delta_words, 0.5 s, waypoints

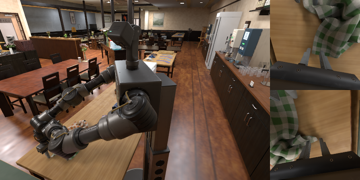R -580 824 635, 0 100 0, -39 0 -92, 30. L -441 819 615, 0 100 0, 49 0 87, 31. Base. Camera 841, 0 45 89, 100 0 0

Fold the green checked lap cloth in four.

R right 1 down 6 away 2 tipaway 0 close 3 L right 1 down 12 away 3 tipaway 0 close 4 B500500500
